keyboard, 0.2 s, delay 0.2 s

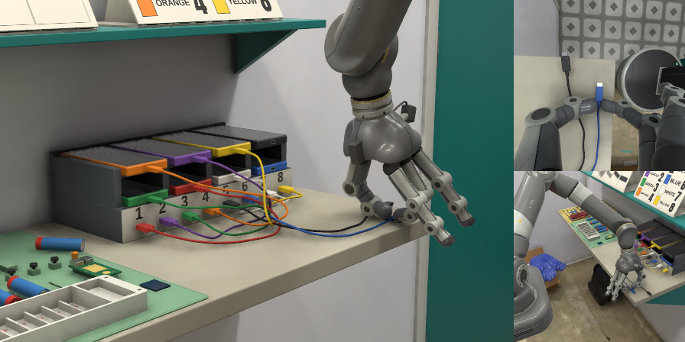R 209 347 1225, 22 96 16, 72 -5 -69, 5, tips 0 -16 158, 30 106 170, 0 12 160, -30 108 170. Camera 352, 0 22 98, 100 1 0

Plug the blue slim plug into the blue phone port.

> a2 r17 s1 q2 x4 thumb 0 5 -3 index 0 -6 3 middle 0 -7 -5 ring 0 -3 3
